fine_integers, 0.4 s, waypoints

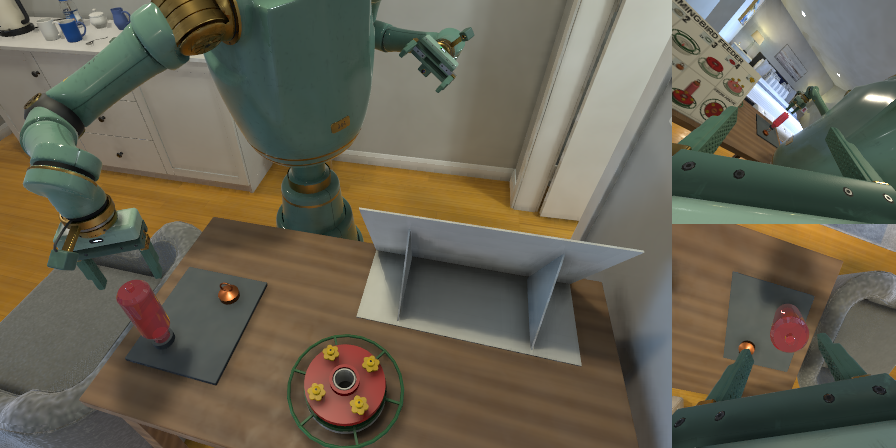R 197 -546 208, 0 -1 -100, -52 -86 0, 80. L 206 221 306, 30 -95 8, -80 -20 57, 110. Base. Camera 767 -572 715, -55 47 -69, 69 72 -6
19710,-54614,20806,30229,-8392,66,8008,20565,22093,30573,14910,-5102,10182,11000,0,0,0

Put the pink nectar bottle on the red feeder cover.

19100,-55220,13616,30223,-8388,67,8008,20563,22096,30572,14910,-5101,10181,11000,-9,-26,4
